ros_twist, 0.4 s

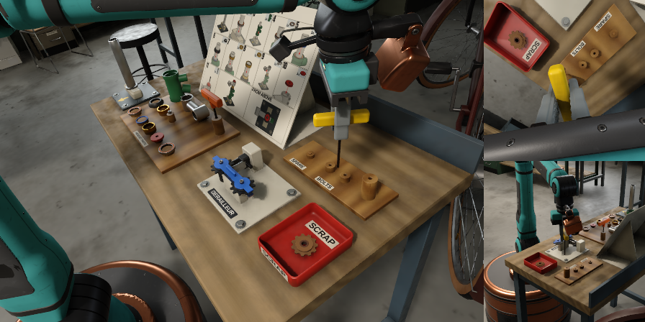R 644 -25 970, 0 0 -100, 25 97 0, 15. Camera 444 -429 1291, 7 77 -64, 96 -22 -15

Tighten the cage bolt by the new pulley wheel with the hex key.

twist: {linear: {x: -0.099, y: 0.019, z: 0.013}, angular: {x: 0.01, y: 0.01, z: 1.86}}
gripper: {position: 0.000}
